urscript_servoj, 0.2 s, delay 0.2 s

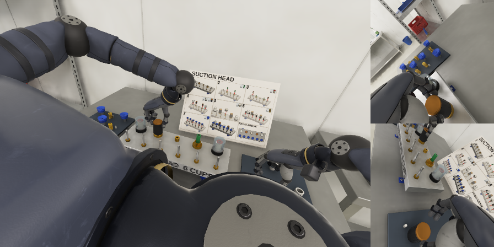R joints 100 92 -113 114 106 -47 -36, 424 -365 84, 0 0 -100, 66 76 0, 48, tips 15 16 125, 24 78 126, 7 78 126, -10 41 66, -21 39 60. L joints 103 4 -113 84 91 -104 156, 525 54 115, 0 0 -100, -16 -99 0, 34, tips 15 -20 125, 24 -69 126, 6 -69 126, -10 -40 66, -21 -39 59. Torso joints 704. Base. Camera 20 -189 489, 81 21 -55, 30 -95 8
servoj([1.7516, 1.6003, -1.9692, 1.9948, 1.8472, -0.8144, -0.6299]) # right
rq_move(128) # right
set_thumb([0.015, 0.016, 0.125]) # right
set_index([0.024, 0.078, 0.126]) # right
set_middle([0.007, 0.078, 0.126]) # right
set_ring([-0.010, 0.041, 0.066]) # right
set_little([-0.021, 0.039, 0.060]) # right
servoj([1.7900, 0.0699, -1.9756, 1.4578, 1.5798, -1.8103, 2.7144]) # left
rq_move(166) # left
set_thumb([0.015, -0.020, 0.125]) # left
set_index([0.024, -0.069, 0.126]) # left
set_middle([0.006, -0.069, 0.126]) # left
set_ring([-0.010, -0.040, 0.066]) # left
set_little([-0.021, -0.039, 0.059]) # left
set_torso([0.704])
set_base([0.000, 0.000, 0.0000])

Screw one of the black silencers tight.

servoj([1.7497, 1.5971, -1.9712, 1.9924, 1.8474, -0.8111, -0.6306]) # right
set_middle([0.007, 0.079, 0.126]) # right
set_ring([-0.010, 0.041, 0.065]) # right
servoj([1.8708, 0.2128, -2.0327, 1.7870, 1.2665, -1.5297, 2.2731]) # left
rq_move(214) # left
set_thumb([0.016, -0.043, 0.119]) # left
set_index([0.023, -0.058, 0.123]) # left
set_middle([0.006, -0.059, 0.122]) # left
set_ring([-0.010, -0.040, 0.062]) # left
set_little([-0.021, -0.039, 0.056]) # left
set_torso([0.705])
set_base([0.000, 0.000, 0.0002])
